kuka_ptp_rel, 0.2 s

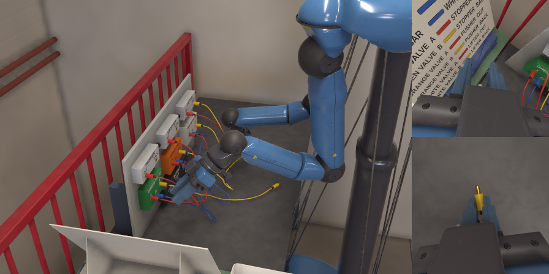R joints -12 -3 88 -18 -103 132, 357 -227 62, -22 -36 -91, -86 51 0, 12. L joints 28 -16 136 0 -72 0, 430 401 310, 66 35 -67, 47 -88 0, 28. Torso joints 806. Base. Camera 32 1381 1157, 25 -81 -53, -96 -28 -3

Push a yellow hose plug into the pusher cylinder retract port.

R: PTP_REL {A1 -0.97, A2 -0.30, A3 3.56, A4 -0.06, A5 -2.66, A6 -2.32}
R: GRIP(0.0)
